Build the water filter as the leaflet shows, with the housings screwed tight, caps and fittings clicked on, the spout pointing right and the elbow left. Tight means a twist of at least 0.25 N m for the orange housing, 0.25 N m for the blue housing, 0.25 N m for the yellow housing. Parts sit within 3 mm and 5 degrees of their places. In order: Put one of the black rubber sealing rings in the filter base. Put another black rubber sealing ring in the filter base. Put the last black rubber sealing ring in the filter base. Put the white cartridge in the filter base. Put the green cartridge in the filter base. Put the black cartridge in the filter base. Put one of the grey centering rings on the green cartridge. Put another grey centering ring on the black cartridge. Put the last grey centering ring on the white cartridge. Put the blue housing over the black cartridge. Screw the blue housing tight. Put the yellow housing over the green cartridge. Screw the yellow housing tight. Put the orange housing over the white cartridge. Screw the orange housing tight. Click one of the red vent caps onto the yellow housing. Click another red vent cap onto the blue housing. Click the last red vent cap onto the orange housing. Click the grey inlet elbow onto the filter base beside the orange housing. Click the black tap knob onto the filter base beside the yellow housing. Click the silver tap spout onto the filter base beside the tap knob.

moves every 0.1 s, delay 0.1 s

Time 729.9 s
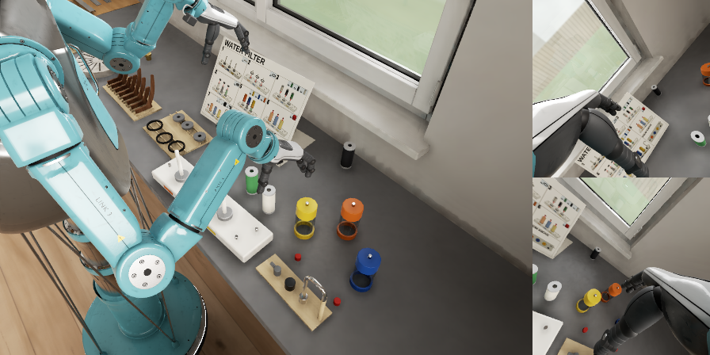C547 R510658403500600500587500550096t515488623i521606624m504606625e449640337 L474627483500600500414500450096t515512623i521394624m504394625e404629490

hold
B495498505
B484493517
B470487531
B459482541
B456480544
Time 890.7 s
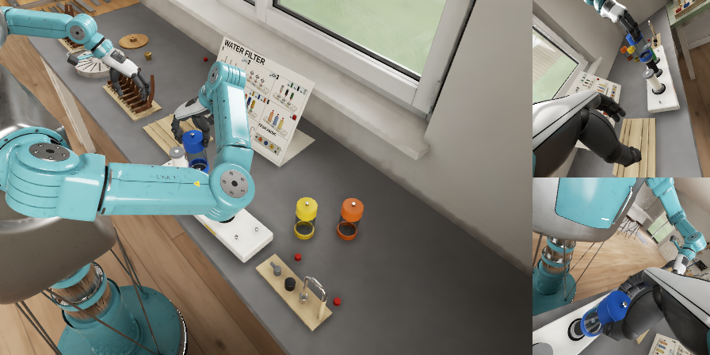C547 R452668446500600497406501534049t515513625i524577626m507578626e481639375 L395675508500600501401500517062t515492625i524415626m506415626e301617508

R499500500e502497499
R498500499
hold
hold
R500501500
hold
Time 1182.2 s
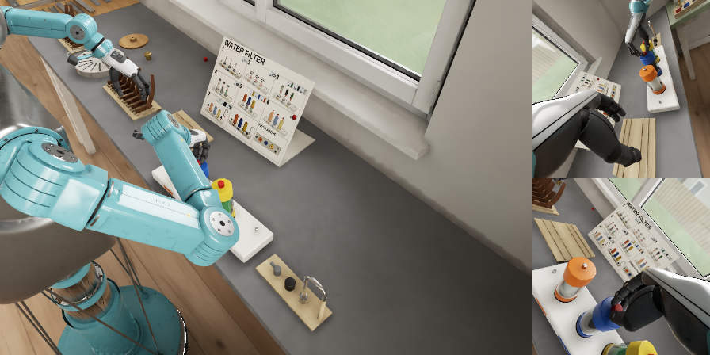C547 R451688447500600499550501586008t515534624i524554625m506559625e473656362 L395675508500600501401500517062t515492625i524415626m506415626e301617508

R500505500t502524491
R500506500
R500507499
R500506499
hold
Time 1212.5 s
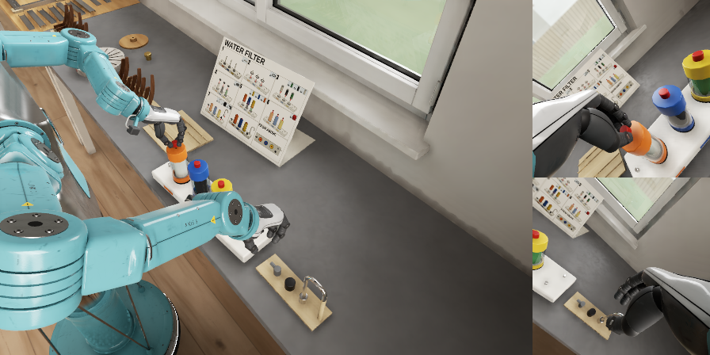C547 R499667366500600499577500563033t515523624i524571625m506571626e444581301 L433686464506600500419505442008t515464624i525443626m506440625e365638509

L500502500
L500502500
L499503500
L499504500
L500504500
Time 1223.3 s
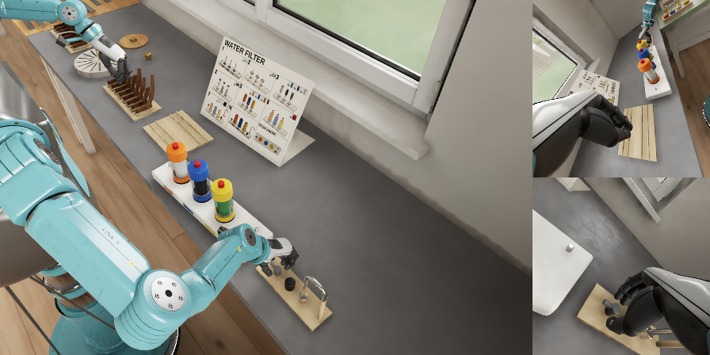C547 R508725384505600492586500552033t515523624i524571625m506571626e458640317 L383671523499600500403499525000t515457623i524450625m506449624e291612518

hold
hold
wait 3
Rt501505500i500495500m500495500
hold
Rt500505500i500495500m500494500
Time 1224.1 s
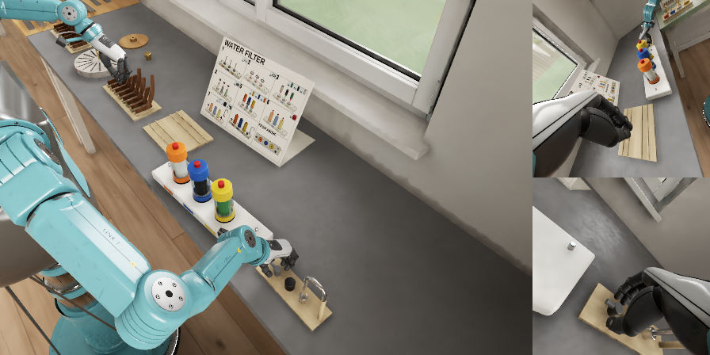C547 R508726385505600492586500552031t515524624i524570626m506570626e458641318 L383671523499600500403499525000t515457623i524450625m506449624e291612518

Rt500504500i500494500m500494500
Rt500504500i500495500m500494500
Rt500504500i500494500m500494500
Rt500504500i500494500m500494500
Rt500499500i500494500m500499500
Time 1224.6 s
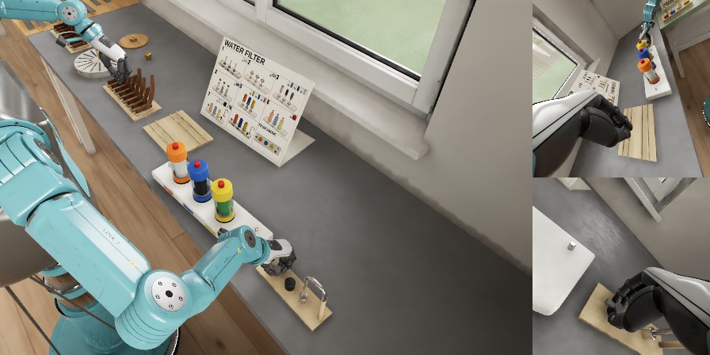C547 R508726385505600492586500552015t515530624i524561626m506560626e458641318 L383671523499600500403499525000t515457623i524450625m506449624e291612518

Rt500503499i499498499m500498498
Rt501510497i499497498m500495497
Rt501513496i499496498m500494497
Rt501512497
Ri499495498
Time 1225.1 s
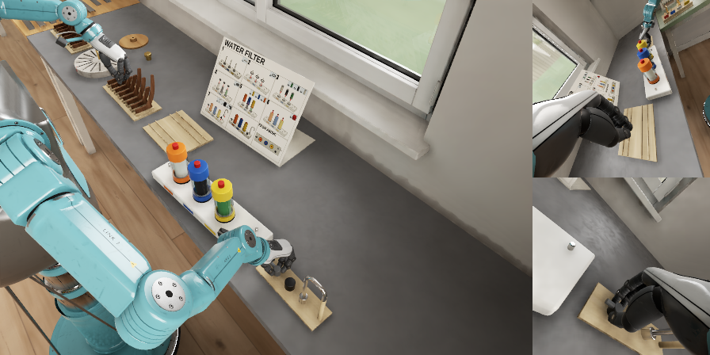C547 R508726385505600492586500552012t515531624i524559625m506559625e458641318 L383671523499600500403499525000t515457623i524450625m506449624e291612518

R500498500
R500488499
R500476500
R496464505
R492457510
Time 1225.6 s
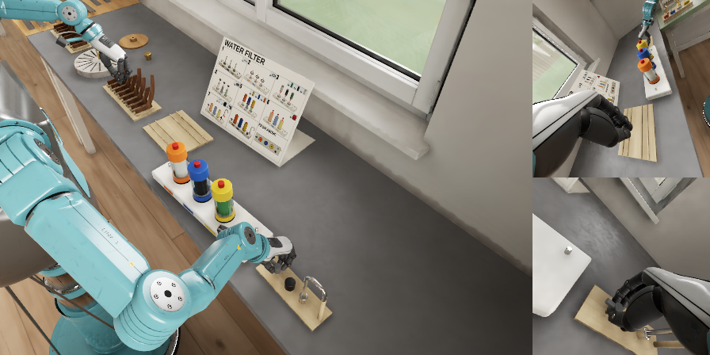C547 R508723384505600492586500552012t516532624i524559625m506559625e458638316 L383671523499600499403499525000t515457623i524450625m506449624e291612518

R488456515t501511497
R484459519t501513496i499493498m499493497
R482460522t501515496i498493498e506490503
R481461522t501515495m500492497
R481462522
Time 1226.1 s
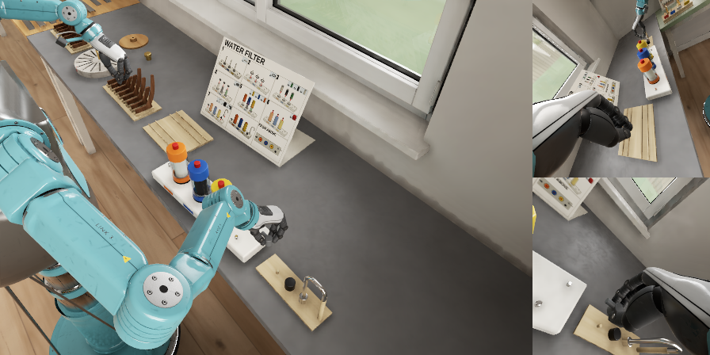C547 R501699393505600492586500552011t516532624i524559625m506558625e461630315 L383671523499600500403499525000t515457623i524450625m506449624e291612518

R479464524i499492497
R478466526
R475470529500499500500
R473476532
R471483534500499500500
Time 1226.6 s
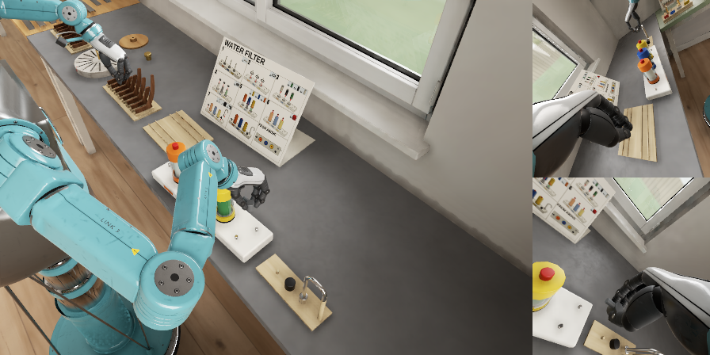C547 R491682404505600492586500552011t516532624i524558625m507559625e465633322 L383671523499600500403499525000t515457623i524450625m506449624e291612518

R469490535
R467494536500499500500e507521547
R467498536500498501500
R467499536
R467499536500498500500
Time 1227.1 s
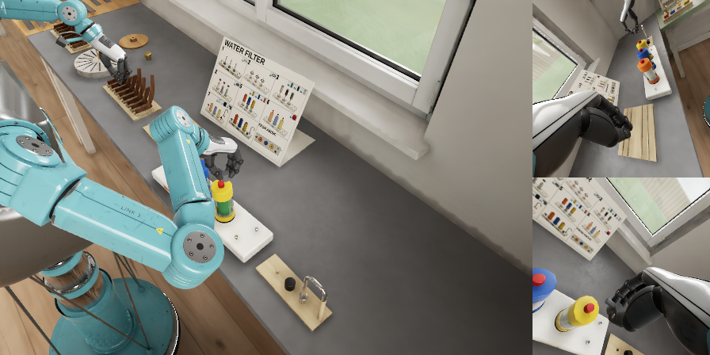C547 R474675422505600493585499553011t516532624i524558625m507558625e468645345 L383671523499600500403499525000t515457623i524450625m506449624e291612518

R466499536
R466499536500498500500
R466500536e489506549
R467500535500499500500e490500547
R467499535500498500500e493490545
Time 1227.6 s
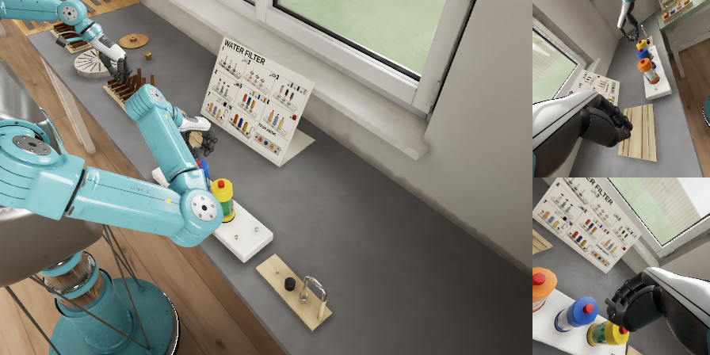C547 R455674443505600493583500556011t516532624i524558625m507558625e464652372 L383671523499600500403499525000t515457623i524450625m506449624e291612518

R467499535e493484544
R468499535e490484542
R467501535501498501500e489481542
R467503535e489476541
R468507534500499500500e486474539 L500500500
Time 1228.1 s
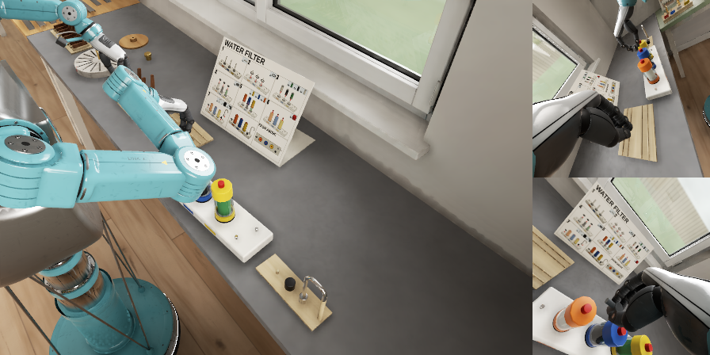C547 R437674462505600493581500558011t516532624i524558625m507558625e459644395 L382671523499600500403499525000t515457623i524450625m506449624e291612518

R468513533500499500500e481477536
R469520531e477485531
R473526528
R481534519
R490542509e485517503
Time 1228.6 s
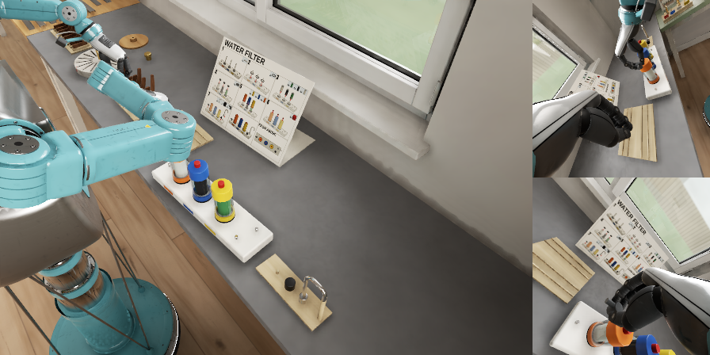C547 R421683479506600492581500559011t516532624i524558625m507558625e448635414 L382671523499600500403499525000t515457623i524450625m506449624e291612518

R499546499e492524493
R504546494e492535483
R505543492e491536480
R505538493e491529482
R504529495e492522486
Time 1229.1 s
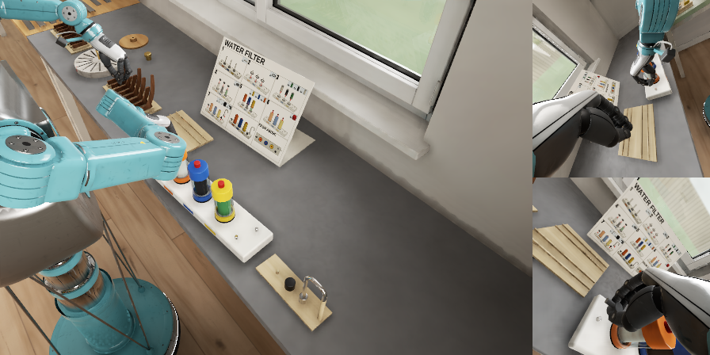C547 R419703480505600492581500559011t516532624i524558625m507558625e441649410 L383671523499600500403499525000t515457623i524450625m506449624e291612518

R502520497
R501511498
hold
hold
hold
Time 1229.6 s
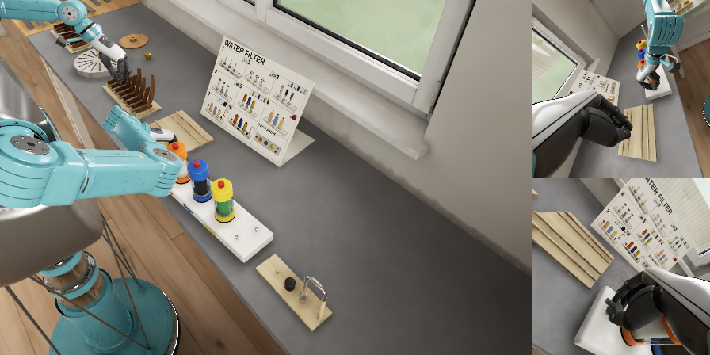C547 R421715478505600493581500559011t516532624i524558625m507558625e439656406 L382671523499600500403499525000t515457623i524450625m506449624e291612518

hold
R500500500500500499500
R500501500501499498500
R500501500501499498500
R501502500
R500502500500500499500
R500502500e497505498
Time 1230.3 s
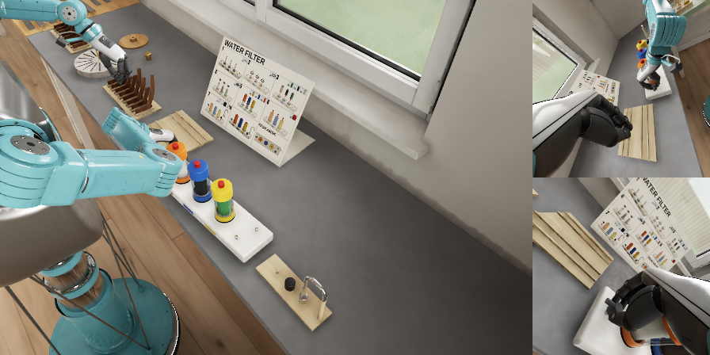C547 R421715478508600494580497560011t516532624i524558625m507558625e439656406 L382671523499600500403499525000t515457623i524450625m506449624e291612518

R500502500
R500503500e496507496
R500503500
R500503500
R500502500
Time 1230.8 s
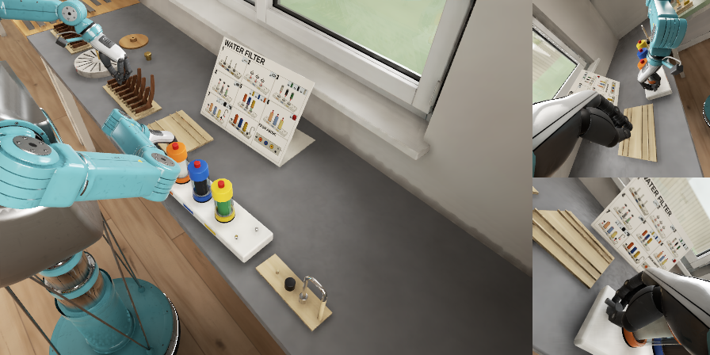C547 R421716478508599494580497560011t516532624i524558625m507558625e437659404 L383671523499600500403499525000t515457623i524450625m506449624e291612518

R500502500
R500502500
R500502500
R500503500
hold
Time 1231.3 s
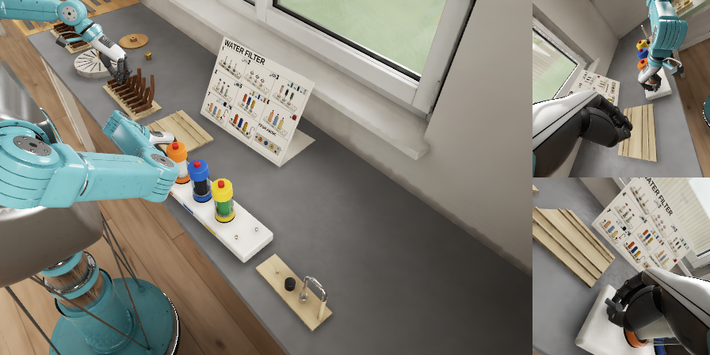C547 R421718478508599494580497560011t516532624i524558625m507558625e437659404 L382671523499600500403499525000t515457623i524450625m506449624e291612518

R500502500
hold
R500500500
hold
hold
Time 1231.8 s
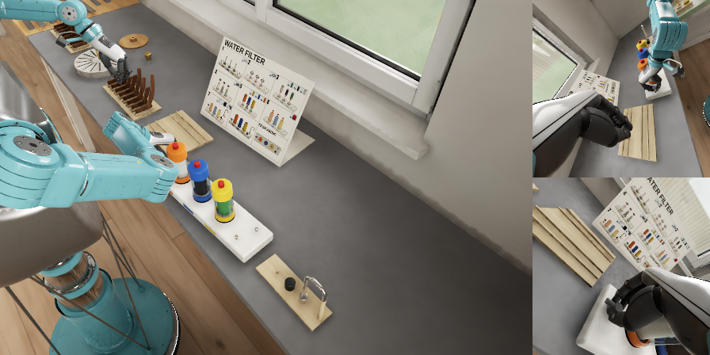C547 R421718478508599494580497560011t516532624i524558625m507558625e436659404 L382671523499600500403499525000t515457623i524450625m506449624e291612518

R500501500t503518494i498492497m499491496
R500504500t503519493i498491497m499490495
R500506500t503520493
R500506500
hold
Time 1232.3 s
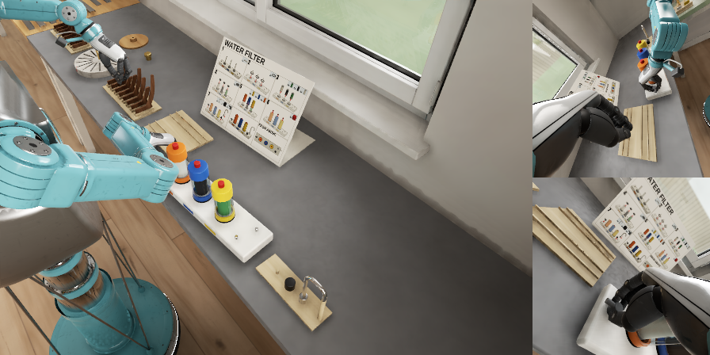C547 R421719478509599494580497560010t516532624i524558625m507558625e436659404 L382671523499600500403499525000t515457623i524450625m506449624e291612518

R500506500
hold
R500505500
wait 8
Rm499492497
hold
hold
Rt502517494i498493497m500493497
R501504500t502515495i498494498m500494498
Rt502514496i499495498m500495498
R500503500t502513496
Rt502512497i499495499m500496499
R501502500i499496499
Rt502511497
R500501500
hold
hold
hold
hold
hold
Rt501510497m500496498
hold
hold
R500500500
hold
hold
hold
R500499500
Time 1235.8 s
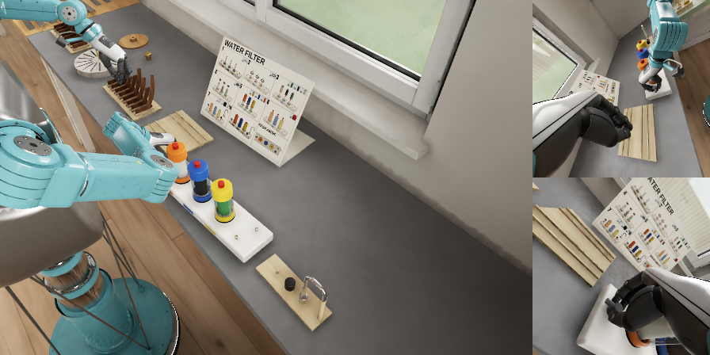C547 R421719478508599494580497560011t516532624i524559625m506558625e436659404 L382671523499600500403499525000t515457623i524450625m506449624e291612518

hold
hold
R500498500
hold
hold
R500498500
hold
R500500500
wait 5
Rt500509498i499496499m500497499
Rt500504499i500498499m500499499
Rt500499500i500501500m500501500
Rt500499500i500501500m500501500
Rt500498500i500502500m500502500
Rt500498500i500502500m500502500
Rt500496500i500505500m500505500
Rt500490500i500511500m500512500
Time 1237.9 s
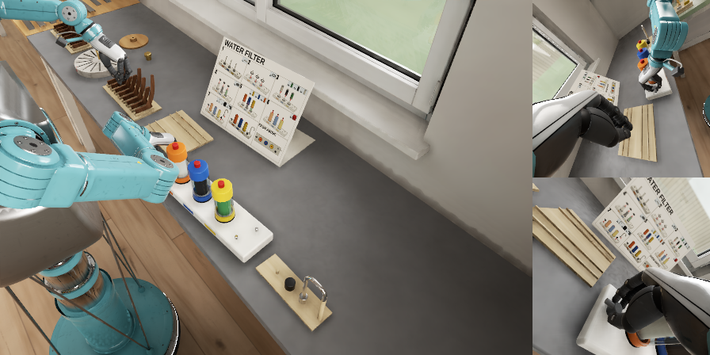C547 R421718478508599494580497560017t516529624i525562625m506561625e436659404 L382671523499600500403499525000t515457623i524450625m506449624e291612518

Rt500488500i499514500m500514500
Rt500492500
hold
hold
hold
hold
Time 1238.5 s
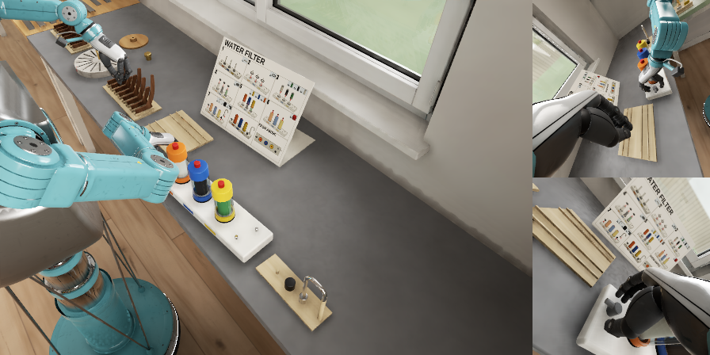C547 R421719478508599494580497560043t515518624i524576626m506576625e436659404 L382671523499600500403499525000t515457623i524450625m506449624e291612518

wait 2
R499488502
R498475504
R496463506
R495456507
R494452509e506477517
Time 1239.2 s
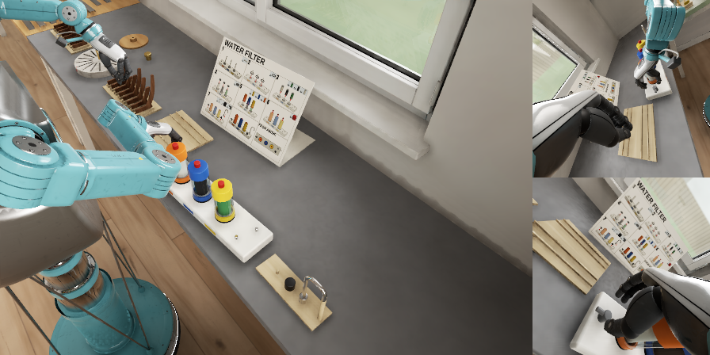C547 R420707479508599494580497560043t515518624i524576626m506576625e438657406 L383671523499600500403499525000t515457623i524450625m506449624e291612518

R494453508e509469520
R500454501e517464516
R507456493e525460509
R518463483e533461498
R526471474e536470485
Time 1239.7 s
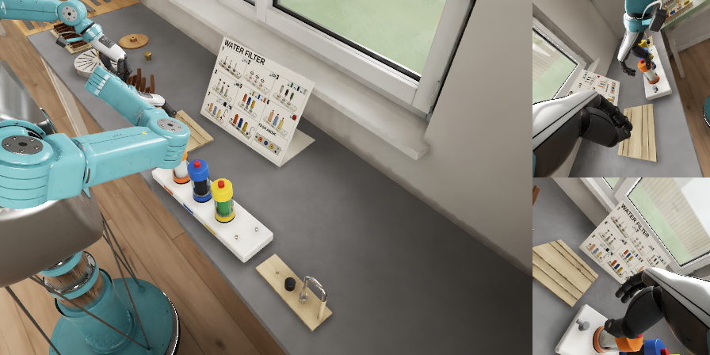C547 R420683480509599495580496560043t515518624i524576625m506576625e445641413 L382671523499600499403499525000t515457623i524450625m506449624e291612518

R531479469e538474476
R533485467e537472471
R534491465e535475466
R534496464499500501500
R534499464
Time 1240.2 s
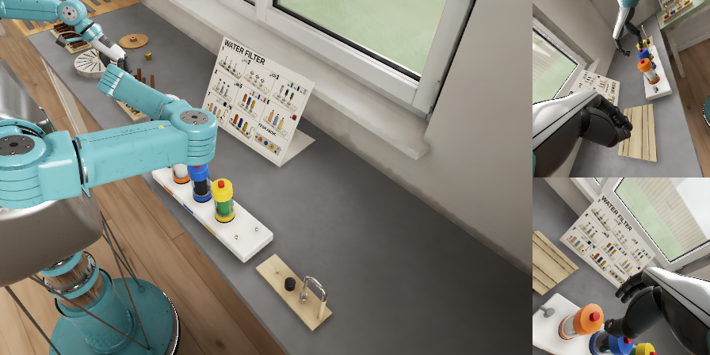C547 R437674463509599495580496560043t515518624i524576625m506576625e464626401 L382671523499600499403499525000t515457623i524450625m506449624e291612518

R533500464e524495454
R532501464500500501500
R532501464
R533501464e513493449
R533501464499500501500
